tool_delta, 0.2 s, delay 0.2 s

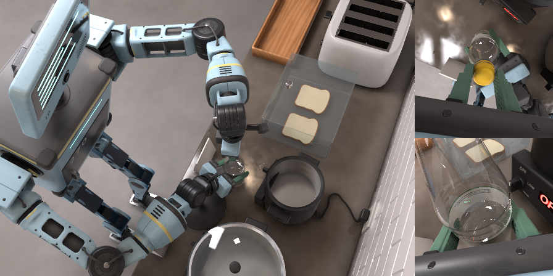R -15 1288 539, 66 48 58, 65 0 -76, 62. L -24 1148 531, -1 100 0, -16 0 -99, 31. Camera 1367, -8 89 45, 100 9 0

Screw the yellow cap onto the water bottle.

R500500500500500500490 L500500503499500574469
